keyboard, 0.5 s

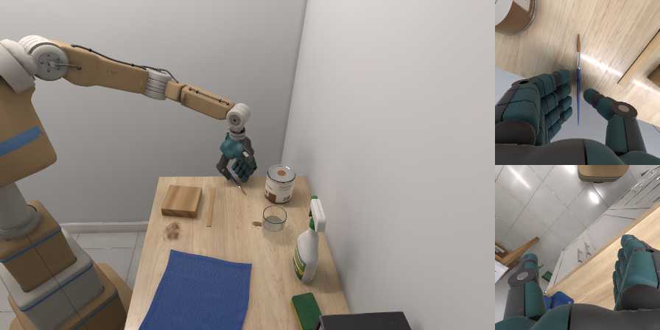R -385 649 43, 0 100 0, 65 0 76, 156, tips 0 -96 181, 43 93 184, 14 93 184, -14 93 184, -43 93 184. L -9 812 942, -3 100 -2, -87 -4 -49, 23, tips 0 26 180, 43 -23 183, 14 -23 183, -14 -23 183, -43 -23 183. Camera 1757, 4 63 77, 100 -6 0

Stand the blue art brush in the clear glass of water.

R> a1 L> a37 f4 w59 e1
